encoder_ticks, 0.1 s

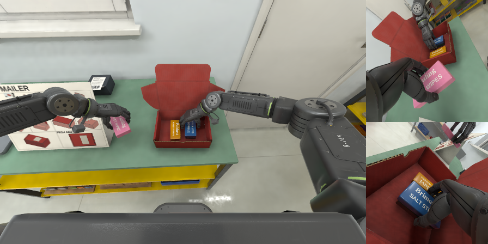R joints 73 31 -100 82 108 -42 -53, 505 -38 796, 0 0 -100, 0 100 0, 65, tips 12 0 105, 17 78 105, 4 78 105, -11 78 102, -23 79 90. L joints 100 78 -115 119 97 -40 -24, 439 254 912, 3 2 -100, -53 85 0, 51, tips 12 -7 104, 18 -70 105, 3 -70 105, -11 -71 102, -23 -73 92. Torso joints 704. Base. Head 0 54. Camera 127 1 1364, 58 0 -81, 0 -100 0
2882,2396,909,2984,3275,1567,1449,65,12,0,105,17,78,105,4,78,105,-11,78,102,-23,79,90,3184,2932,736,3405,3150,1596,1772,51,12,-7,104,18,-70,105,3,-70,105,-11,-71,102,-23,-73,92,704,0,0,2048,2047,2666

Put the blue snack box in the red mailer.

2888,2400,909,2992,3274,1565,1455,65,12,0,105,17,79,105,4,78,105,-11,77,102,-23,79,90,3184,2932,737,3405,3150,1596,1773,36,13,-31,101,18,-56,104,3,-64,104,-11,-67,102,-23,-74,92,704,0,0,2048,2046,2666
